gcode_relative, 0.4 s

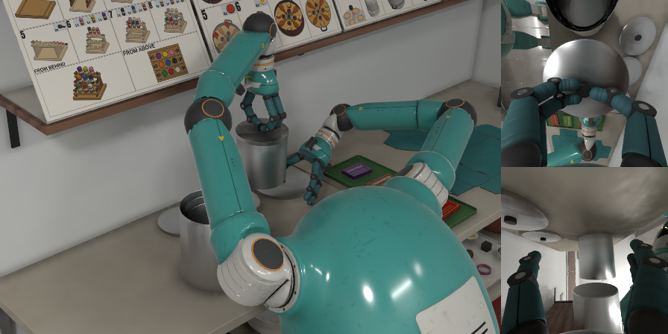R 480 -255 105, 0 82 -57, -100 0 -1, 126, tips 0 -75 145, 12 74 147, -12 74 147. L 457 -136 313, -7 0 -100, 100 0 -7, 11, tips 0 15 130, 12 -15 132, -12 -11 132. Base. Camera -753 1033 1110, 64 -60 -47, -68 -74 1

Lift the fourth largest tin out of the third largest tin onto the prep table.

T2 G91 G1 X2.1 Y-1.4 Z-46.3 A0.0 B0.0 C0.0 S0.0
